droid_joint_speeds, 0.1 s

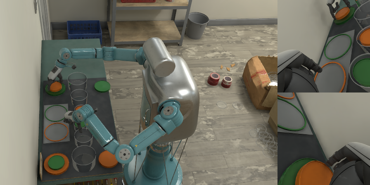R joints 72 40 -49 57 78 -63 -30, 664 -328 46, 1 1 -100, 82 57 1, 54, tips 15 1 125, 15 95 126, 6 43 69. L joints 69 25 -46 95 58 -81 6, 571 82 118, 0 -1 -100, -70 71 -1, 70, tips 15 11 123, 15 -104 124, 6 -43 72. Torso joints 268. Base. Camera 567 1256 1515, -20 -69 -69, -98 19 10

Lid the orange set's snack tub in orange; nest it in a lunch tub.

[0.13, 0.27, -0.31, 0.87, -0.01, -0.06, 0.78, 0.59, 0.000, 0.000, 0.000, 0.000, 0.000, 0.000, 0.000, 0.000, 0.000, 0.05, 0.19, 0.15, -0.46, 0.27, 0.12, -0.58, 0.26, 0.000, 0.000, 0.000, 0.000, 0.000, 0.000, 0.000, 0.000, 0.000, 0.004, 0.000, 0.000, 0.00]
